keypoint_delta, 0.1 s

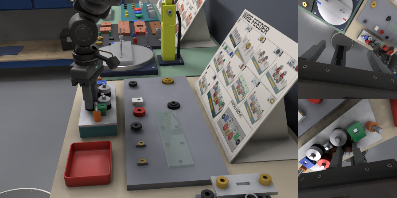R -169 438 815, 0 100 1, -24 0 -97, 26. L -175 57 1118, 0 100 0, 38 0 -93, 110. Camera 504, -1 47 88, 100 2 0

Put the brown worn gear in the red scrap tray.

R500500500498500496500500505 L500500500
